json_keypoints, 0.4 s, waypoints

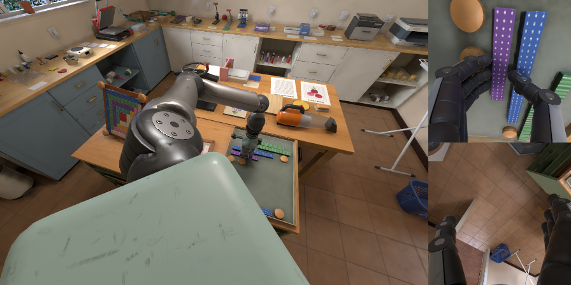R 391 -358 442, 0 0 -100, 0 100 0, 126, tips 0 -75 145, 23 74 147, 0 74 147, -23 74 147. L 450 405 40, -3 -3 -100, 70 72 -4, 24, tips 0 21 145, 23 -20 147, 0 -20 147, -23 -21 147. Base. Head 64 52. Camera 86 68 727, 27 55 -79, 90 -44 0
{"right": {"points": [390.9, -357.8, 562.5, 390.6, -430.8, 442.4, 390.6, -284.7, 442.5], "thumb": [0.0, -75.3, 145.1], "index": [23.0, 73.6, 146.7], "middle": [0.0, 73.6, 146.7], "ring": [-23.0, 73.6, 146.7]}, "left": {"points": [453.1, 408.4, 159.7, 465.4, 421.1, 39.0, 434.7, 389.5, 40.6], "thumb": [0.0, 21.4, 145.0], "index": [23.0, -20.5, 147.0], "middle": [0.0, -20.4, 147.0], "ring": [-23.0, -20.9, 146.9]}, "base": [0.0, 0.0, 0.000], "head": [1.113, 0.906]}

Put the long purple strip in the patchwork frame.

{"right": {"points": [390.2, -357.7, 562.6, 390.1, -430.7, 442.5, 390.1, -284.6, 442.6]}, "left": {"points": [451.1, 408.7, 144.2, 464.8, 422.7, 23.4, 431.6, 388.5, 25.1], "thumb": [0.0, 25.0, 145.6], "index": [23.0, -22.5, 147.0], "middle": [0.0, -22.4, 147.0], "ring": [-23.0, -21.9, 146.9]}, "base": [0.1, 0.0, 0.000], "head": [1.112, 0.906]}
